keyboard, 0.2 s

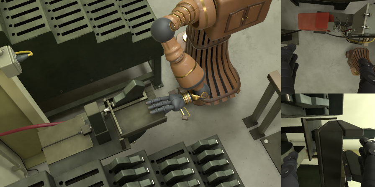R -25 1572 653, -92 9 -39, -7 -100 -6, 126, tips 0 -76 145, 23 73 147, 0 74 147, -23 74 147. L 1143 1405 1234, 7 98 -16, -92 0 -38, 126, tips 0 76 145, 23 -74 147, 0 -74 147, -23 -74 147. Camera 2698, -5 90 43, 100 5 0

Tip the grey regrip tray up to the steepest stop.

R> a6 f5 s6 k2 e1 j3
